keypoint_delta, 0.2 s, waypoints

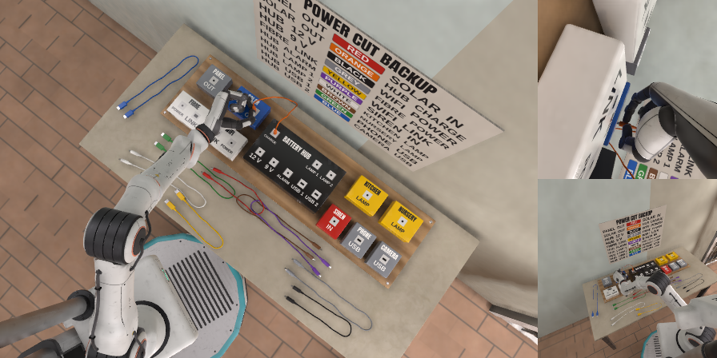R -46 1201 419, 92 35 16, -16 -3 99, 0, tips 24 54 154, 31 79 158, 9 64 89, -15 61 80, -31 59 72. Base. Camera 1277, 0 99 15, 100 0 0

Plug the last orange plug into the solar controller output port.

R502504497500500494499501503t506516491i498482489m500500500r500500500l501500500 B500500500
